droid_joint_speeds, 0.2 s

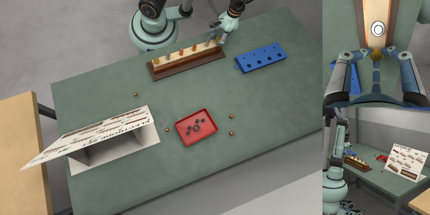R joints -57 2 118 -15 59 -96, 209 286 91, 1 -10 -99, -94 33 -4, 28, tips 0 -21 146, 19 11 147, -19 11 147. Torso joints 166. Base. Camera 716 -91 760, -30 4 -95, 19 98 -2

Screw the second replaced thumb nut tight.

[-0.02, 0.02, -0.01, -0.02, 0.04, 2.20, 0.82, 0.000, -0.019, 0.001, 0.010, 0.001, -0.004, 0.001, -0.003, -0.004, 0.000, 0.000, 0.000, 0.00]
